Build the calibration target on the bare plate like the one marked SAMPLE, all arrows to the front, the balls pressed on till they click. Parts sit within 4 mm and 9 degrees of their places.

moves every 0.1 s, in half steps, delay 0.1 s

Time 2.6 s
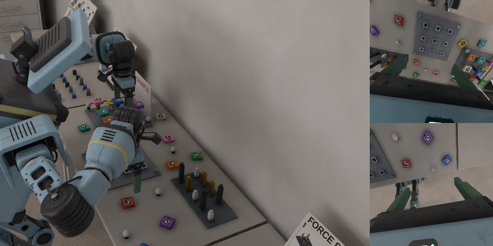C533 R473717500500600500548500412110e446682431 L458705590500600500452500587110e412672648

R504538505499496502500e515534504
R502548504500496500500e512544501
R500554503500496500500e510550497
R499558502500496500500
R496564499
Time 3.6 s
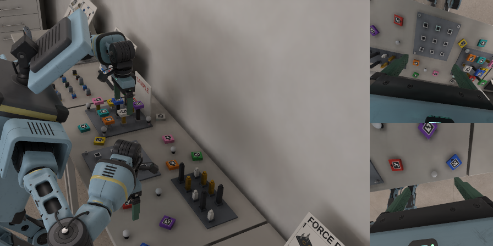C533 R471746500499600501551501414110e446708430 L458705590500600500452500587110e412672648

R488534489e476530492
R490526490500504500500e478522493
R493516492e485512494
hold
R500502500
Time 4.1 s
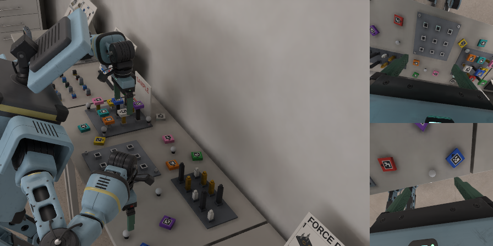C533 R469754497499600500548500412110e440715428 L458705590500600500452500587110e412672648

hold
hold
hold
R501504498500500500491 L498502503500496500500e494492505
R501512498500500500473 L494502508500490500500e489486512
R501518498 L489502514500486500500e485486516
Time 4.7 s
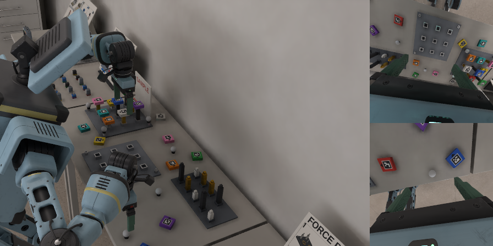C533 R469754497500600500548500412109e440716428 L458705590500600500451500587110e412672648

R503524500498500499471 L486506515500484500495e483488520
R503526500 L482510521500478500500e484496525
R504524498501500498478 L478506526500470500495e479496532
R504526498 L474512531500466500500
R503524500500502500487 L472512534500464500497
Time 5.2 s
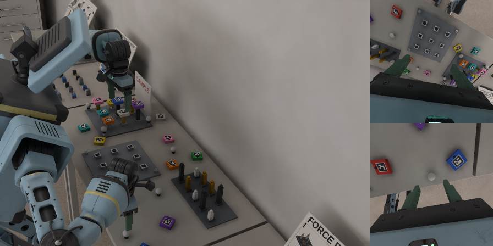C533 R470761497500600500548500412051e438717427 L453707595501600500434500576102e407669654

R503518500 L472510534500464500500
R503514500 L471512536499462502500
L471512536499462502500
R500502500 L472512534500464500495
L470512533500464500500
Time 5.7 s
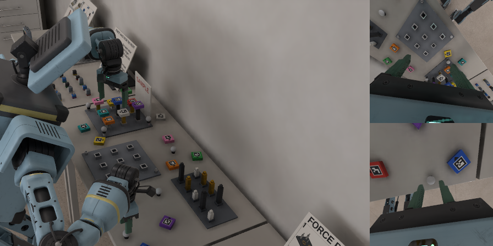C533 R471765497500600500547500412038e438717427 L446710605500600500412501548099e399670665

L472512534500462500497
L472512534500462500500e464496528
L472512534502464501497e464494528
Re497500500 L472510534500464503500e464500528
L472510534500464500497e462502527
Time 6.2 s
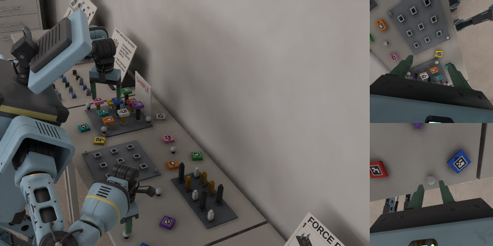C533 R470765497500600500547500412038e438717427 L438714614500600500401500514088e390670673

Re500504500 L471514536500462500500e461506528
L472510534500462500497e461504526
L474510535500464500500e459502524
L472514534499464502497
L472510534500464500500
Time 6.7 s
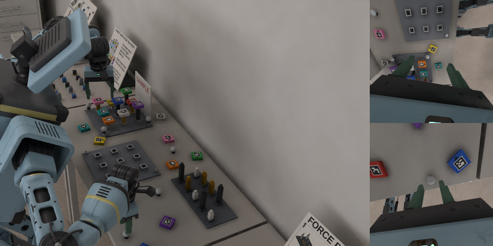C533 R470765497500600500547500412038e438718427 L430717623500600500402500478082e379671681

L472514534500462500500
L472512534500462500500
L472510534500464500494
L471510536502464501500
L471510536502464501500
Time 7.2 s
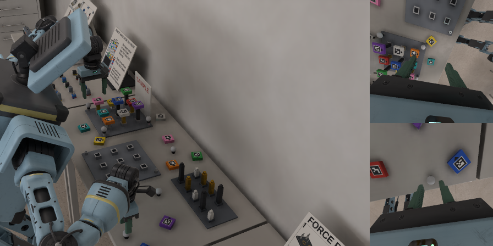C533 R470765497500600500547500412038e438718427 L422720633501600500416501445073e367674687

L472512534500462500500e452506514
L470512533500462500495
L470512533500464500500
L472512534500464500497
L474512535500462500500
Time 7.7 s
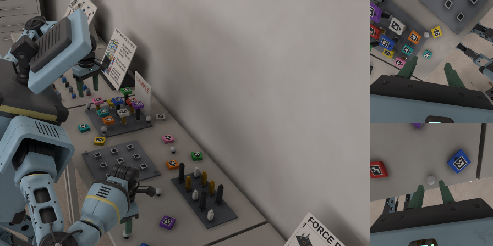C533 R470765497500600500547500412038e438718427 L414723642501600500441501419068e354676691

L473510532500462500497
L473510532499464502500
L472512534499464502500
L473512532502466501500
L474510531502468501496e459510502
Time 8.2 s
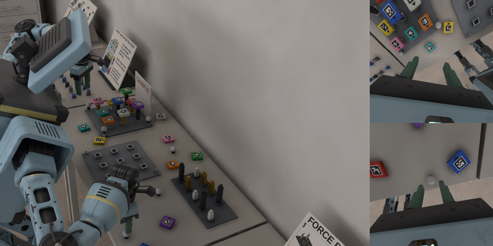C533 R470765497500600500547500412038e438718427 L406727652500600499473500404062e341682693

L480508523500474500500e466506499
L485506516500482500500
L490504513500486500500
L493502510500490500500
L495502506500494500500
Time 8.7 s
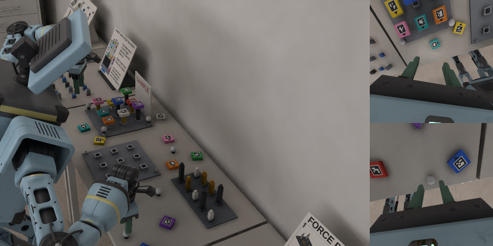C533 R470765497500600500547500412038e438719427 L401729658500600500495500400058e333684693

hold
hold
hold
R500504500e498492499
R500510500500498500503
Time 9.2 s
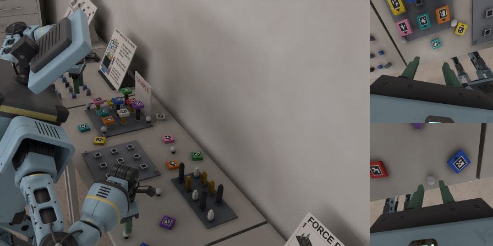C533 R470765497500600500547500412038e438719427 L401729658500600500498500400058e332685693

R502522501
R502530501500500500493
R502532501
R500530500
R500522500
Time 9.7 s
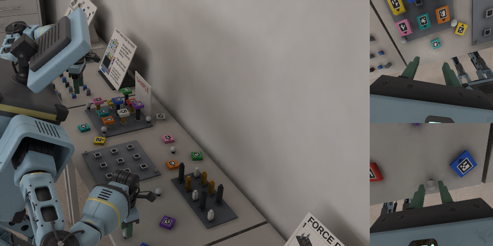C533 R471772497500600500548500412034e438717427 L401729658500600500498500400058e332684693

R500512500
R502506501
hold
R500500500
hold
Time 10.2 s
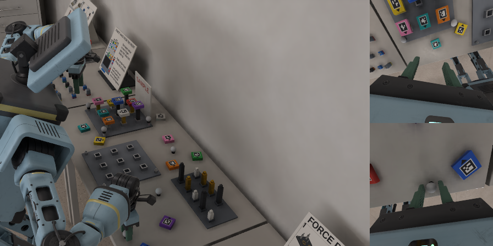C533 R471775497500600500548500412034e438717427 L401729658500600500498500400058e332684693

R500500500500500500466
hold
hold
hold
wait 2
R500492500
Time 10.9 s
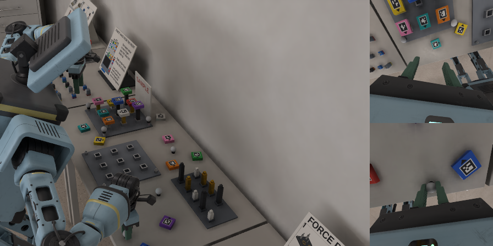C533 R471775497500600500548500412023e438717427 L401729658500600500498500400058e332684693

R499482502
R498470503
R498458509
R500454530
R500456550
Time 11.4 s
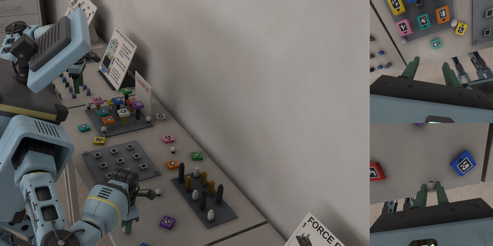C533 R471768498501600500548500412023e439716428 L401729658500600500498500400058e332684693

R497470558e580354540
R494486561e572370557
R492494564e565410567
R486494575e565424579
R478496586
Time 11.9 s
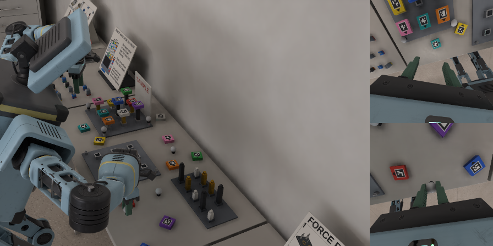C533 R470761513501600499548499412023e459684440 L401729659500600500498500400058e332684693

R469496592 L500500500
R460500593
R449504587503500502500
R441506581e538488609
R439508571e536516595
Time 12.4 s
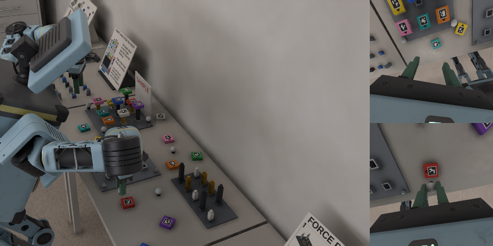C533 R460761537500600499548499412023e475667472 L401729658500600500498500400058e332684693

R440510563e533536582
R447510550e525542569
R456510542e519540557
R468506529e512532541
R481504516e506524522
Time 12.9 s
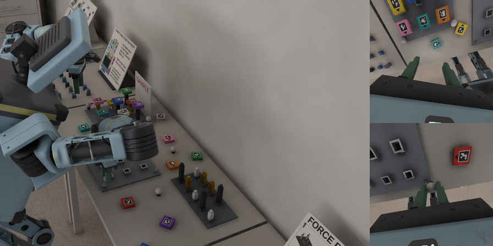C533 R445763552500600500548500412023e483675494 L401729658500600500498500400058e332684693

R491502508e503514510
hold
hold
hold
hold
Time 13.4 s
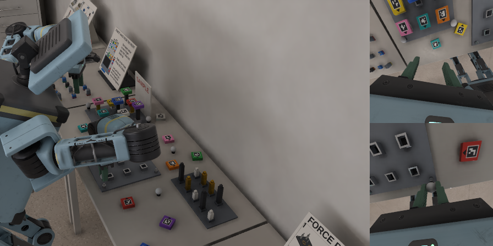C533 R443764555500600500548500412023e484678497 L401729658500600500498500400058e332685693

R500504500
R500510500
R499512502
R499510502
R500510500
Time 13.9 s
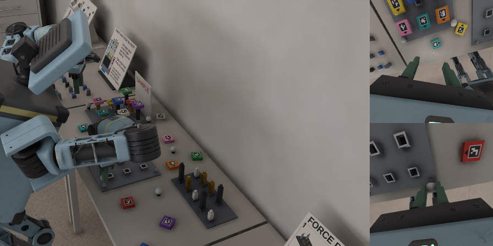C533 R443766555500600500548500412023e484679498 L401729658500600500498500400058e332685693

R500510500
R500508500
R500506500
R500504500
R500504500
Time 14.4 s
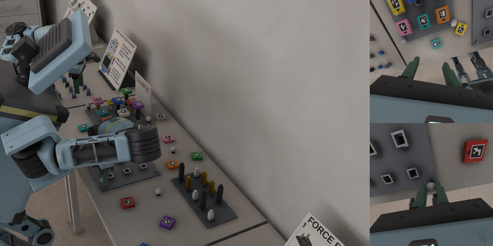C533 R443768555500600500548500412023e484680499 L401729658500600500498500400058e332685693

R500506500
R500506500
R500504500
R500504500
R500504500
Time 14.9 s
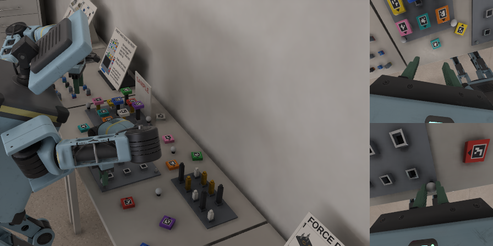C533 R443769555500600500548500412023e484681499 L401729658500600500498500400058e332685693

hold
R500502500
R500504500
R500504500
R499506502
